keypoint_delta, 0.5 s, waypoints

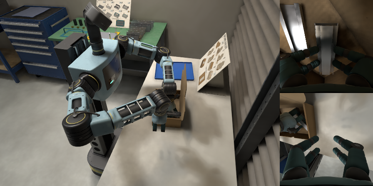R 56 710 556, 3 97 26, -13 26 -96, 36, tips 18 -26 131, 19 26 131, -19 26 131, -19 -26 131. L 125 879 753, 0 100 0, 61 1 -79, 29, tips 19 22 110, 19 -23 110, -19 -23 110, -19 22 110. Base. Camera 1687, -4 67 74, 100 6 0

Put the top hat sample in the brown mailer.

R500500500499501496501499505t500500500i500500500m500500500r500500500 L500500501507501490492501510t500508505i500492504m500492504r500508504 B500500500
